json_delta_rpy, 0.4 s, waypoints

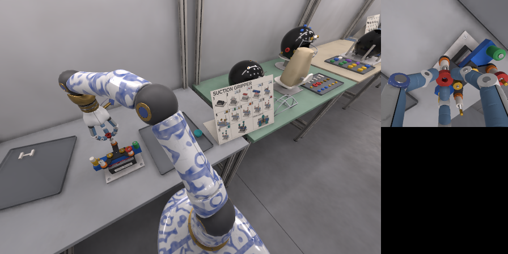R 545 225 175, 0 1 -100, -99 -17 0, 23, tips 0 -19 145, 17 10 146, -17 10 145. Base. Head -30 47. Camera 9 111 656, 59 -34 -73, -50 -87 0

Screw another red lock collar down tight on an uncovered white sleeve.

{"arm": {"position": {"x": 1.2, "y": -0.1, "z": -7.9}, "grip": 0.06, "thumb": {"thumb_x": 0.0, "thumb_y": 6.2, "thumb_z": -2.1}, "index": {"index_x": -9.1, "index_y": -4.2, "index_z": -4.0}, "middle": {"middle_x": 9.6, "middle_y": -3.6, "middle_z": -4.0}}}
